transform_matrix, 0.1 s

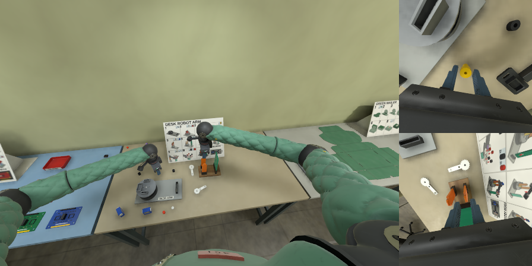R 652 -110 164, 0 0 -100, 100 -4 0, 24. L 659 202 34, 1 0 -100, 89 46 0, 35. Base. Camera 147 -10 843, 72 -10 -69, -14 -99 0
right matrix: 0.036 0.999 0.000 0.652 0.999 -0.036 -0.001 -0.110 -0.001 0.000 -1.000 0.164; gripper: 0.024
left matrix: -0.464 0.886 0.006 0.659 0.886 0.464 -0.001 0.202 -0.004 0.005 -1.000 0.034; gripper: 0.035
base: 0.000 0.000 0.000

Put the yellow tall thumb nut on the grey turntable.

left matrix: -0.464 0.886 0.006 0.659 0.886 0.464 -0.001 0.203 -0.004 0.005 -1.000 0.034; gripper: 0.000
